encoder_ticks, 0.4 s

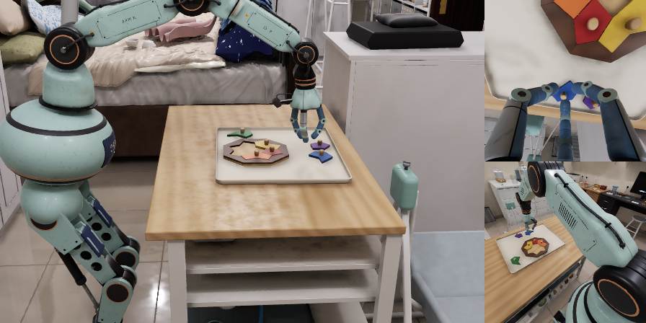R joints 4 55 60 0 54 -74, 654 -43 78, 8 -1 -100, 33 94 2, 25, tips 0 -21 147, 18 10 146, -18 11 146. Torso joints 275. Base. Camera 368 -1632 661, 5 92 -39, 100 -5 1
2089,2669,2727,2051,2657,1201,25,0,-21,147,18,10,146,-18,11,146,275,0,0,2048

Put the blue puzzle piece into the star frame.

2087,2719,2627,2052,2707,1257,25,0,-21,147,18,10,146,-18,11,146,275,0,0,2048
